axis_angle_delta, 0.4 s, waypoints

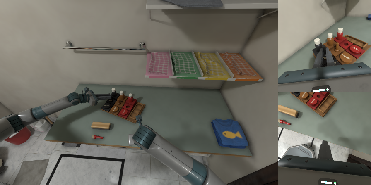R 487 -190 148, 34 16 -93, 42 -91 0, 0. L 765 192 93, 73 -51 -45, -57 -82 0, 12. Base. Camera 194 -301 834, 66 26 -71, 35 -94 -3

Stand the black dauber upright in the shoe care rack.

right position: 0.0 0.0 0.0; rotation: 0.53 0.85 -0.02 0.1
left position: 0.3 0.0 -0.7; gripper: 0.0
base: 0.0 0.0 0.0
